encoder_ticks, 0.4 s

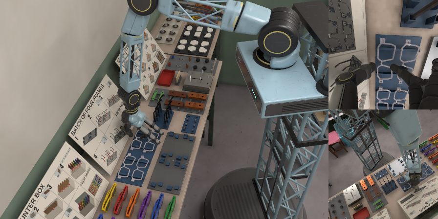R joints 25 75 11 98 -54 12 -126, 637 -161 48, 0 0 -100, -92 38 0, 38, tips 0 -32 176, 30 125 157, 0 29 178, -30 125 157. Torso joints 858. Camera 532 1026 1390, -3 -71 -71, -99 11 -7
2328,2897,2168,3164,1439,2188,611,38,0,-32,176,30,125,157,0,29,178,-30,125,157,858

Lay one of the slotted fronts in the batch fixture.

2325,2908,2161,3158,1436,2180,614,38,0,-32,176,30,125,157,0,29,178,-30,125,157,858
